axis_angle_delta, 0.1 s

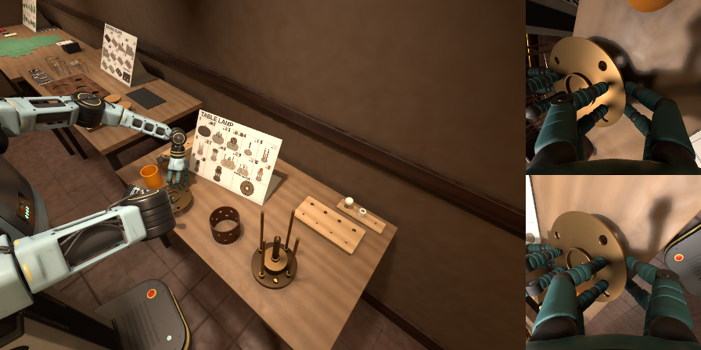R 375 138 45, 33 31 -89, -65 -61 -45, 21, tips 19 -16 130, 19 22 131, -19 22 131, -19 -15 129. L 465 224 45, -32 -31 -90, 66 61 -44, 19, tips 19 21 131, 19 -14 129, -19 -15 129, -19 21 131. Base. Camera 338 -548 857, 42 55 -72, 81 -59 2

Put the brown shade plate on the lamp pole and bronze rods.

right position: 0.1 0.0 1.1; rotation: -0.71 0.71 0.02 0.7; gripper: 0.7; thumb: 0.0 0.5 -0.1; index: 0.0 -1.3 -0.4; middle: 0.0 -1.3 -0.4; ring: 0.0 0.7 -0.2
left position: -0.1 -0.1 1.1; rotation: 0.59 -0.78 -0.19 0.6; gripper: 0.4; thumb: 0.0 -0.8 -0.2; index: 0.0 0.4 0.0; middle: 0.0 0.6 -0.2; ring: 0.0 -1.3 -0.4
base: 0.0 0.0 0.0
